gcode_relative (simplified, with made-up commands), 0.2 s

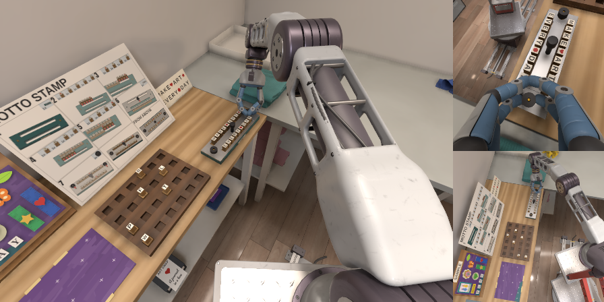R 895 136 31, -57 8 -82, 14 99 0, 0, tips 18 -4 145, 18 6 145, -18 17 146, -18 -17 145. Base. Head 2 52. Camera 278 193 578, 61 2 -79, 4 -100 0

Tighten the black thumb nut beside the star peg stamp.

G91 G1 X1.0 Y0.8 Z-0.6 A-0.1 B0.0 C-9.1 S0.0
